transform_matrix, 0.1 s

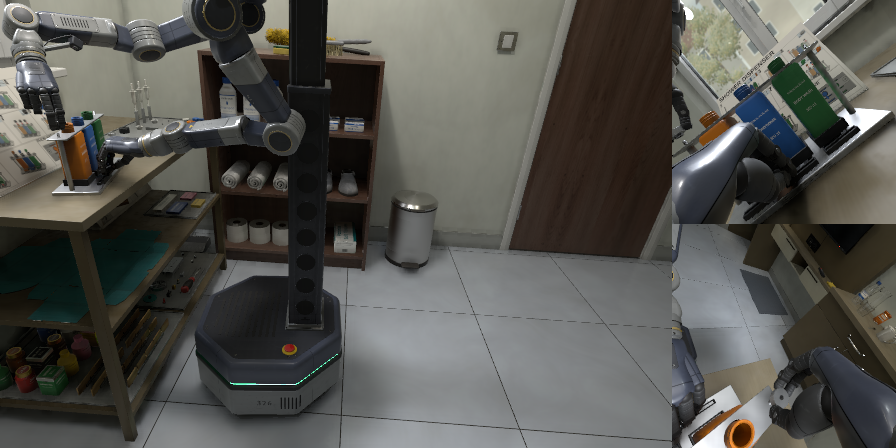R 480 171 944, 0 0 -100, -57 82 0, 18, tips 15 31 124, 24 64 125, 6 63 125, -10 43 56, -22 41 51. L 438 51 790, 58 -2 -82, -82 2 -58, 0, tips 13 -48 122, 22 -49 125, 3 -51 126, -12 -47 122, -28 -49 110. Base. Camera -144 1173 1199, -5 -89 -45, -100 3 5
right matrix: -0.823 -0.568 0.003 0.480 -0.568 0.823 0.002 0.171 -0.004 0.000 -1.000 0.944; gripper: 0.018; thumb: 0.015 0.031 0.124; index: 0.024 0.064 0.125; middle: 0.006 0.063 0.125; ring: -0.010 0.043 0.056; little: -0.022 0.041 0.051
left matrix: -0.028 -0.817 0.575 0.438 -1.000 0.019 -0.022 0.051 0.006 -0.576 -0.818 0.790; gripper: 0.000; thumb: 0.013 -0.048 0.122; index: 0.022 -0.049 0.125; middle: 0.003 -0.051 0.126; ring: -0.012 -0.047 0.122; little: -0.028 -0.049 0.110
base: 0.000 0.000 0.000

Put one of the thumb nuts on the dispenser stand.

right matrix: -0.823 -0.567 0.003 0.481 -0.567 0.823 0.002 0.170 -0.004 0.000 -1.000 0.939; gripper: 0.002; thumb: 0.016 0.043 0.121; index: 0.023 0.057 0.123; middle: 0.006 0.058 0.123; little: -0.021 0.041 0.051
left matrix: -0.027 -0.821 0.570 0.438 -1.000 0.020 -0.019 0.052 0.005 -0.570 -0.821 0.786; thumb: 0.016 -0.047 0.122; index: 0.021 -0.043 0.124; middle: 0.004 -0.047 0.124
